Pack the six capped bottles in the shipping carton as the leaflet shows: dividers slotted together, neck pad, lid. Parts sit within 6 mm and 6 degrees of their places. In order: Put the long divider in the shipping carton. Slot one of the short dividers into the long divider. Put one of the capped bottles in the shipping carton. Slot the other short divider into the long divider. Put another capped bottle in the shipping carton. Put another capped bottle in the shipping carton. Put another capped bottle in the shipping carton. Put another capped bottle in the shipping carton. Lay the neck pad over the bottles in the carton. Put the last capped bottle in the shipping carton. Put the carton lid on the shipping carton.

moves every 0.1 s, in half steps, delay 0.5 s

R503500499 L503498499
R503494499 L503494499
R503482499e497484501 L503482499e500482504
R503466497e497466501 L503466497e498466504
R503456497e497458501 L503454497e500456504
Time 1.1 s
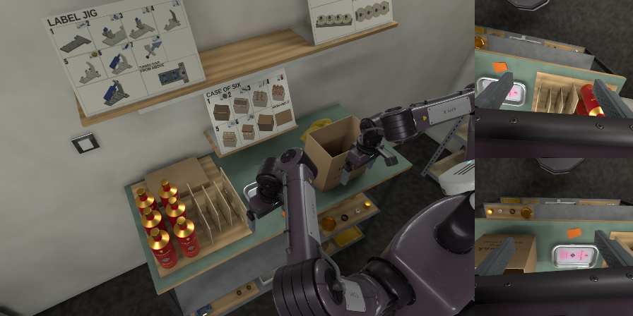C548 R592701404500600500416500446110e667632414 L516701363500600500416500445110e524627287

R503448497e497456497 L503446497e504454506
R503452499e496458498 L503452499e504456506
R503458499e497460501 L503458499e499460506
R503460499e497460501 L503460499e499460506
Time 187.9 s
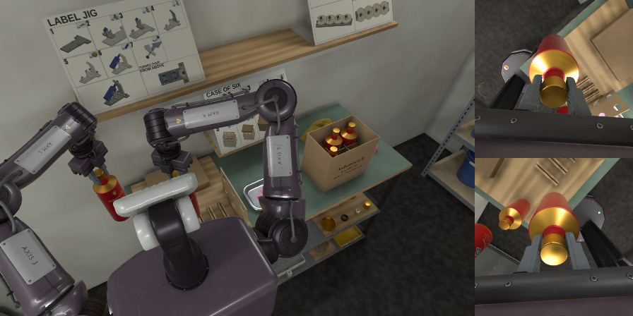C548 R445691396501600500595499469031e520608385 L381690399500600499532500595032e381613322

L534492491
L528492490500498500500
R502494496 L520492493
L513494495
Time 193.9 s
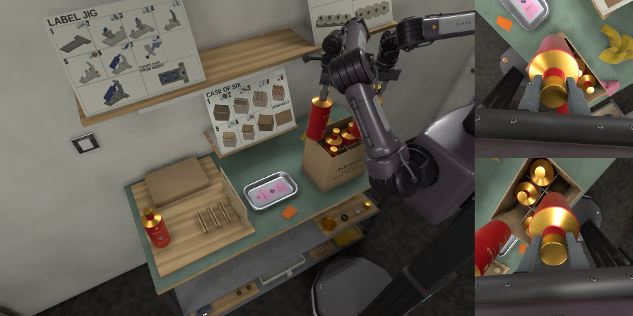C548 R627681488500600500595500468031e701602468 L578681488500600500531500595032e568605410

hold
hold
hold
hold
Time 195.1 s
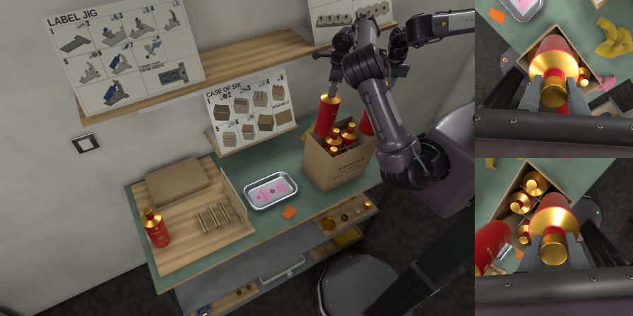C548 R636681492500600500595500468031e710602472 L586681492500600500531500595032e577605414

R501498498 L502498496
R499500497 L503500497
R497502497 L503502497
R497504497 L504506495
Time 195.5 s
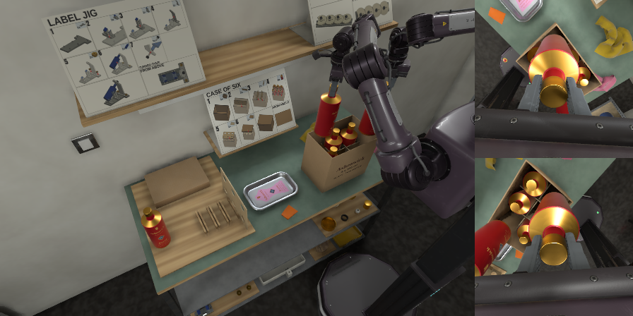C548 R636681492500600500595500468031e710602472 L587681492500600500531500595032e577605414

R498508499 L504510495
R498512499 L502514494
R499514497 L502516496
R500518496 L502520496
R502522496 L502522496
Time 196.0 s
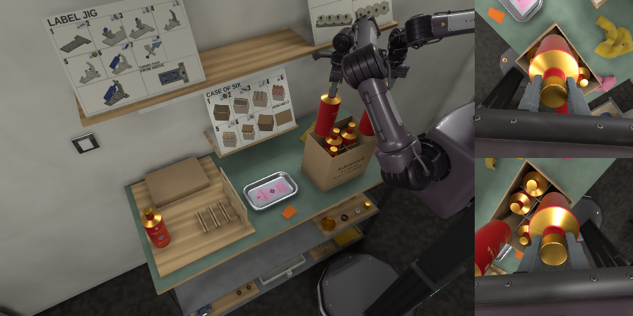C548 R635682492500600500595500468031e709603473 L587682492500600500531500595032e577606415

R503524497 L501524494
R502524494 L501524494
R503526493 L501526494
R504528495 L502526496
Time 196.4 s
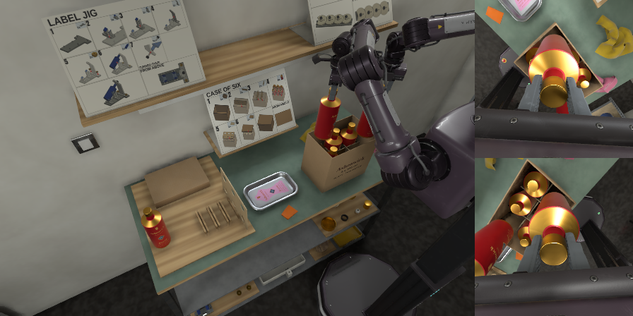C548 R634686493500600500595500468031e708605475 L587686492500600500531500595032e574608416

R504530495 L500528496
R506530496 L499530497
R506528496 L498528499
R506526496e494510508 L499526497
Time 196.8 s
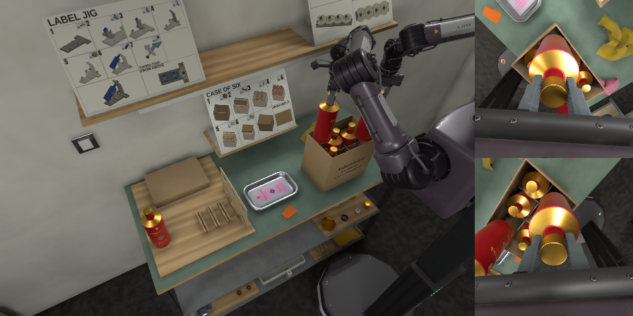C548 R634692493500600500595500468031e708607477 L587692492500600500531500595032e572610417

R504526495 L498522495
R503522493500500500500 L501520494
R503518493 L500518496
R504514495 L499514497
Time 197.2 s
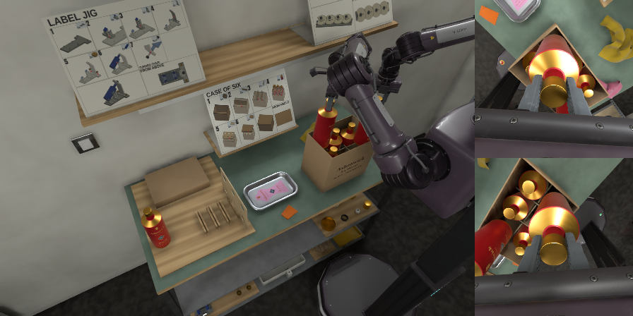C548 R635700493500600500595500468031e708610481 L587700492500600500531500595032e570614418

R503510497 L500510496
R502506496 L502508496
R502502496 L502504496
R502500496
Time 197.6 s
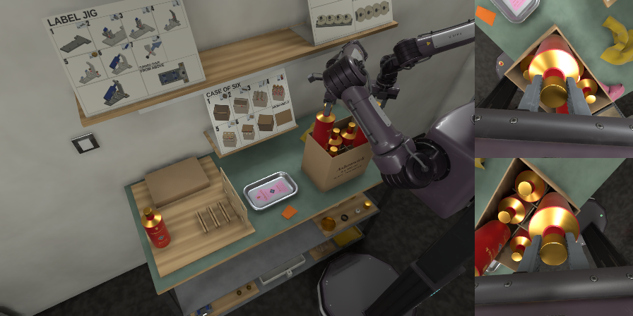C548 R635707492500600500595500468031e707613483 L586707493500600500531500595032e568617420

L502496496
hold
hold
hold
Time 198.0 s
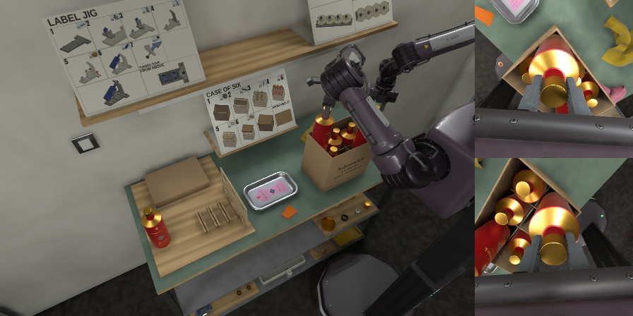C548 R636710492500600500595500468031e707614484 L586710493500600500531500595032e567619421

hold
hold
hold
hold
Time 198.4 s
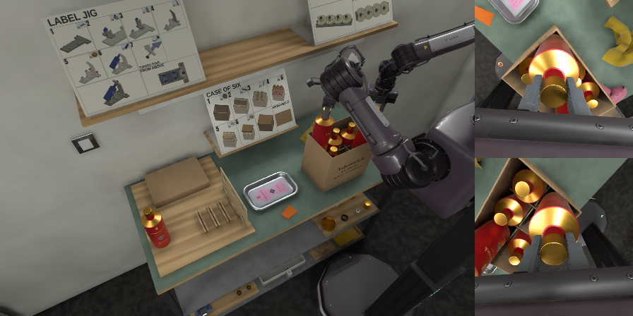C548 R636711492500600500595500468031e707615484 L586711493500600500531500595032e567619421

hold
L502496494
R501496498
R501498498 L502498494
R502500496
R502502496 L502500496
R502502496 L502502496
R502504496 L502504496
R502506496 L502504496e509504510
R502506494 L501506498
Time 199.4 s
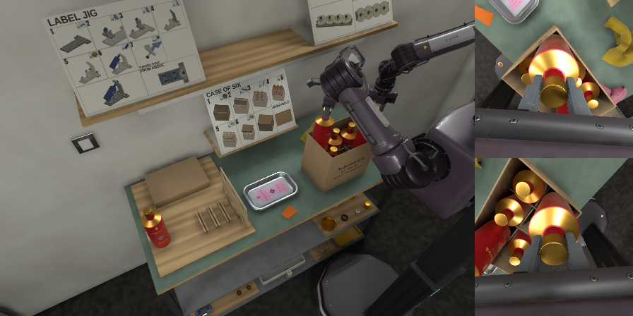C548 R636711493500600500595500468031e707615484 L586711492500600500531500595032e567619421

R502504494 L502504496
R502504496 L502504494
R502504496 L502504494
R502504496e491500501 L502504494
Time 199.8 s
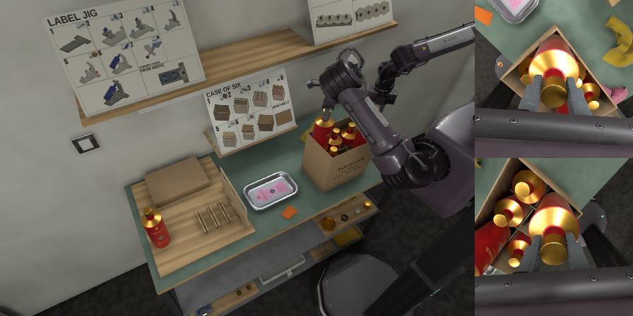C548 R636713493500600500595500468031e706616485 L586713492500600500531500595032e567620421

R502504496 L502504494
R500502496 L502504494
R502500496 L500502496
R502498496 L500500496
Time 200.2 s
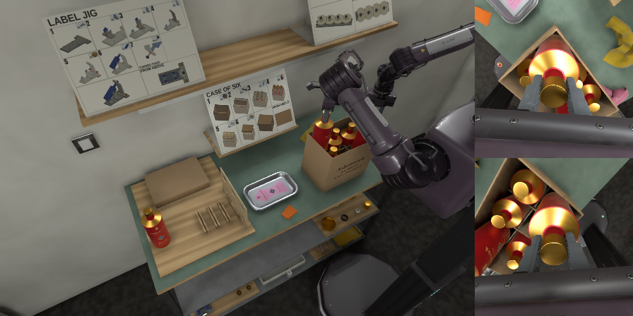C548 R636715492500600500595500468031e706617486 L586715493500600500531500595032e567621422

L502496496
hold
hold
hold
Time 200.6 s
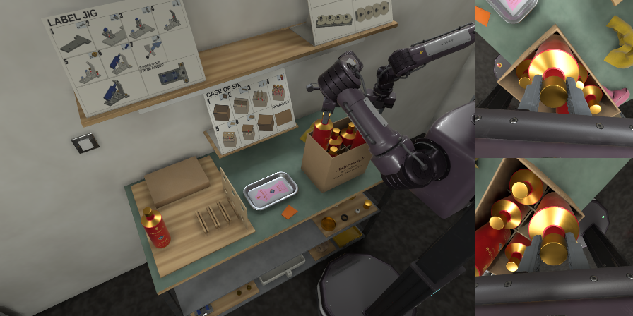C548 R636717492500600500595500468031e705617486 L586717492500600500531500595032e566621422

R502500496 L502498496
R502504496 L501504498
R503510497 L501512498
R503516497 L500518496
R502524496 L500524496
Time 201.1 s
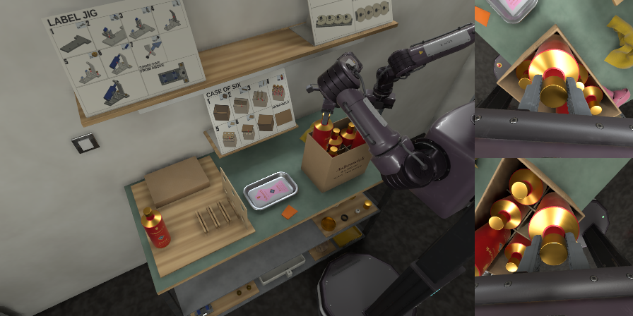C548 R636718492500600500595500468031e705617486 L586718492500600500531500595032e566622422

R500528496 L502526496
R500528496 L502526496e493532517
R502528496 L502526496
R502528496 L500528496
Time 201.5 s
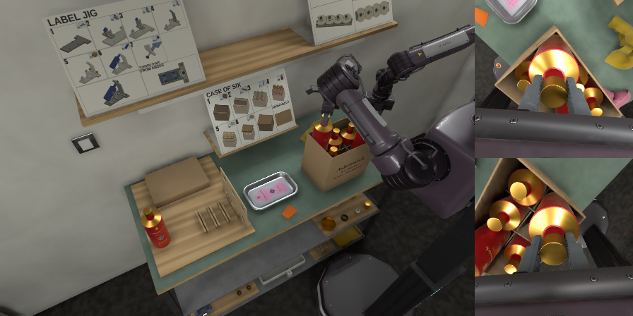C548 R636720492500600500595500468031e705618487 L586720493500600500531500595032e566623423

R502528494 L502530496
R502528496 L502528496
R501528498e484516506 L502526496
R502526496 L502526496
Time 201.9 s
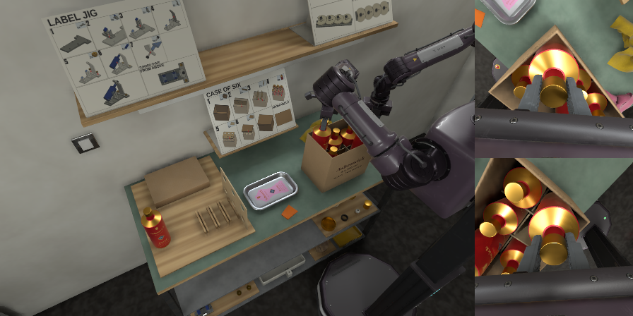C548 R635728492500600500595500468031e703622489 L586727493500600500531500595032e564628425

R502526494e491528511 L501526494
R502528494 L501526494
R502526496e493534512 L502528494e497536512
R501524498 L503526497
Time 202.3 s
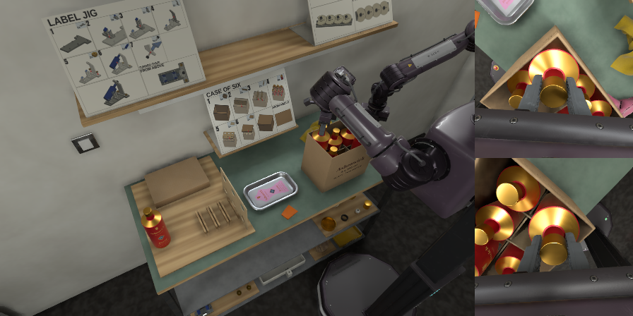C548 R635736492500600500595500468031e700627491 L586736493500600500531500595032e563633427

R501522498 L502522496
R502516496 L502516494
R502510494 L502512494
R502504496 L502506496
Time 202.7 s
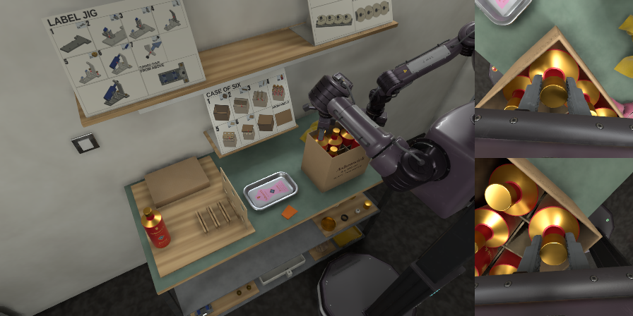C548 R635743492500600500595500468031e699631493 L586742492500600500531500595032e563636429

R501502498 L502502496
R501502498 L501500498
R502502496 L501500498
R502500496 L502500496
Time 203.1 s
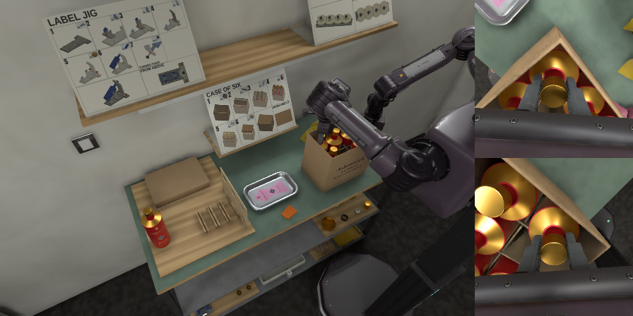C548 R635748492500600500595500468031e698636495 L586748492500600500531500595032e562642430

R502500496 L502500496
hold
L502498494
R501496498
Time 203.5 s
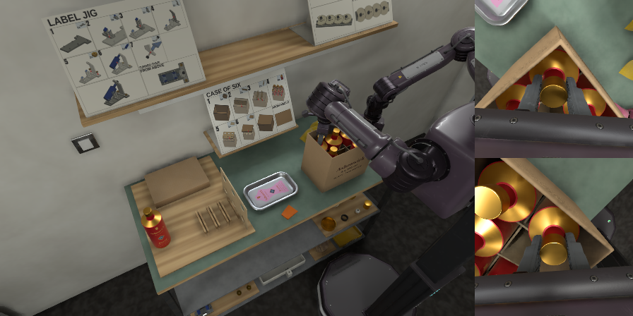C548 R635750492500600500595500468031e697637495 L586750492500600500531500595032e562643430

hold
L502498496
hold
hold
